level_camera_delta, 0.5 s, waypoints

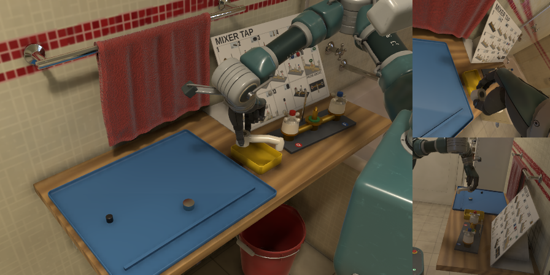R 91 549 796, 12 99 -1, 22 -1 98, 24, tips 16 26 124, 23 64 126, 6 65 125, -10 43 56, -22 42 51. Base. Camera 698, 0 57 82, 100 -1 0

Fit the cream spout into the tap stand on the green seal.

R552493543500525499485t502528491i499485496m499487494r500499500l500500500 B500500500
